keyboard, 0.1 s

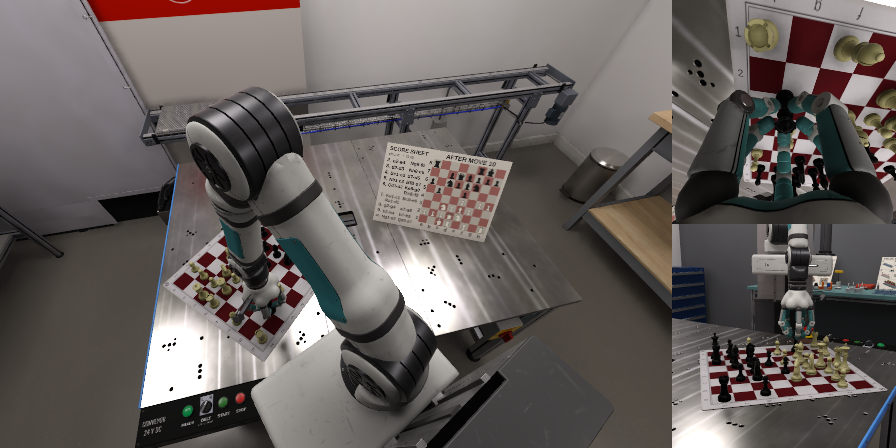R -203 837 358, 0 100 1, -21 0 98, 30, tips 0 -22 146, 21 -7 146, 14 20 146, -14 19 146, -19 -6 146. Base. Camera 902, 0 78 62, 100 0 0

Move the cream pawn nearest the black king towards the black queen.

> z6 thumb 0 1 1 middle -1 -1 1 ring 1 -1 1
